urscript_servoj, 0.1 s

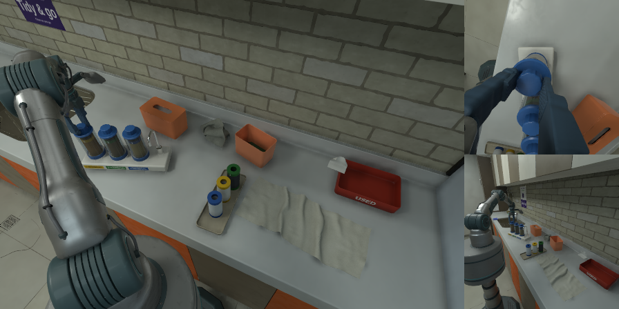R joints -62 59 57 0 64 139, 373 641 207, 0 0 -100, 97 23 0, 40. Torso joints 391. Base. Camera 49 -263 901, 56 34 -76, 53 -85 1
servoj([-1.0804, 1.0359, 0.9949, -0.0008, 1.1087, 2.4238])
rq_move(141)
set_torso([0.391])
set_base([0.000, 0.000, 0.0000])

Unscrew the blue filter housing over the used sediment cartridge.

servoj([-1.0806, 1.0379, 0.9885, -0.0002, 1.1146, 2.4065])
rq_move(168)
set_base([0.000, 0.000, 0.0001])
